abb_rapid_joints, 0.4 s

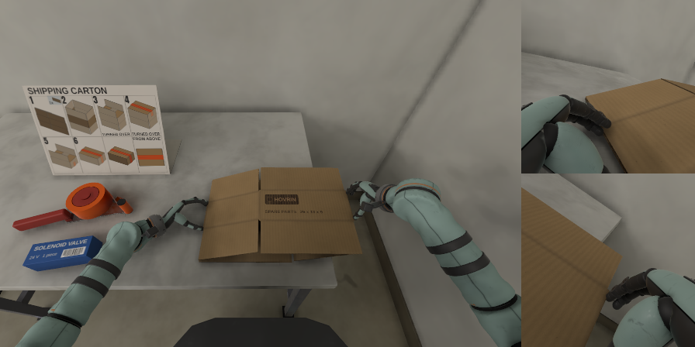R joints 12 40 -11 114 57 -82 60, 462 -265 76, 1 24 -97, 100 -7 -1, 70, tips 11 -2 104, 17 81 105, 4 81 105. L joints 8 30 -14 82 118 -45 -5, 461 179 14, 2 -90 -44, -99 3 -10, 70, tips 13 2 105, 18 -80 105, 3 -81 106. Torso joints 277. Base. Head 0 45. Camera 119 0 620, 64 0 -77, 0 -100 0
T_ROB_R: MoveAbsJ [11.6,39.9,-11.0,114.0,56.5,-81.9,60.3], vmax, fine, tool0;
T_ROB_R: g_MoveTo 70.1;
T_ROB_R: Set_thumb [11.1,-1.9,104.4];
T_ROB_R: Set_index [16.9,81.1,105.4];
T_ROB_R: Set_middle [3.5,80.6,105.2];
T_ROB_L: MoveAbsJ [8.4,29.7,-13.8,82.3,117.6,-45.1,-5.2], vmax, fine, tool0;
T_ROB_L: g_MoveTo 69.9;
T_ROB_L: Set_thumb [12.5,1.9,104.8];
T_ROB_L: Set_index [17.5,-80.1,105.2];
T_ROB_L: Set_middle [3.0,-81.0,105.7];
Set_torso [276.5];
Set_base [0.0,0.0,0.0];
Set_head [-0.1,44.7];

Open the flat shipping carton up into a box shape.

T_ROB_R: MoveAbsJ [19.0,40.1,-13.5,121.1,61.4,-97.8,73.3], vmax, fine, tool0;
T_ROB_R: g_MoveTo 70.5;
T_ROB_R: Set_thumb [19.7,-3.1,104.3];
T_ROB_R: Set_index [21.9,80.1,105.4];
T_ROB_R: Set_middle [3.6,80.1,105.2];
T_ROB_L: MoveAbsJ [8.4,29.0,-13.7,82.0,117.7,-45.1,-6.1], vmax, fine, tool0;
T_ROB_L: g_MoveTo 51.8;
T_ROB_L: Set_thumb [12.7,-2.2,105.9];
T_ROB_L: Set_index [17.5,-77.5,105.9];
T_ROB_L: Set_middle [3.9,-78.1,105.7];
Set_base [0.0,-0.1,0.0];
